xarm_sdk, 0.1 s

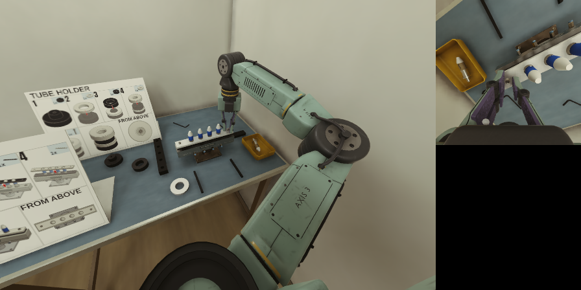R 721 -209 119, 0 0 -100, 36 93 0, 15. Base. Head -16 43. Camera 236 -23 494, 70 -20 -68, -28 -96 0
arm.set_servo_cartesian([721.2, -209.3, 118.9, -180.0, 0.2, 159.0])
arm.set_gripper_position(106)
base.move(0.0, 0.0, 0.0)
head.move(-16.1, 42.9)

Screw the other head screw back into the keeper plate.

arm.set_servo_cartesian([722.1, -209.5, 119.9, -180.0, 0.2, 147.7])
arm.set_gripper_position(0)
